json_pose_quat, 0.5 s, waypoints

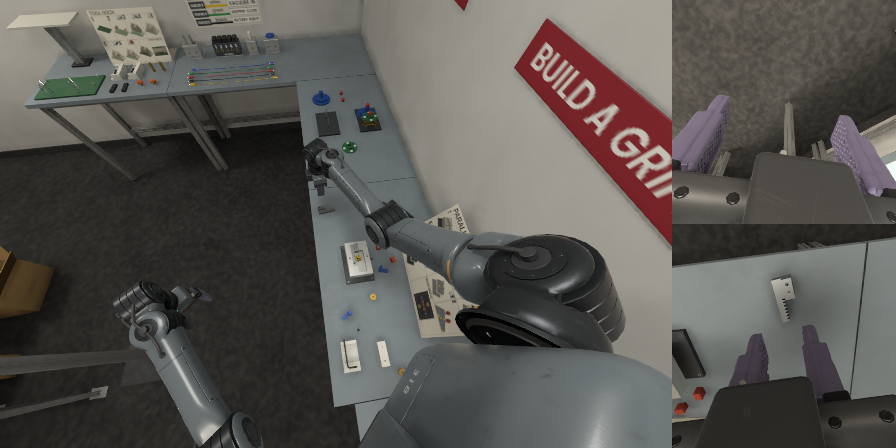R 603 -434 1045, 0 0 -100, 79 -62 0, 34. L 588 173 1076, 0 0 -100, 0 -100 0, 94. Base. Camera 200 -49 1811, 29 -35 -89, -77 -64 0
{"right": {"position": [0.603, -0.434, 1.045], "rotation": [0.000, -0.899, -0.438, 0.002], "gripper": 0.034}, "left": {"position": [0.588, 0.173, 1.076], "rotation": [0.000, -1.000, 0.000, -0.001], "gripper": 0.094}, "base": [0.000, 0.000, 0.000]}

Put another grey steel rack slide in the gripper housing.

{"right": {"position": [0.612, -0.437, 1.047], "rotation": [0.000, -0.885, -0.466, 0.002]}, "left": {"position": [0.587, 0.173, 1.076], "rotation": [0.000, -1.000, 0.000, 0.000]}}
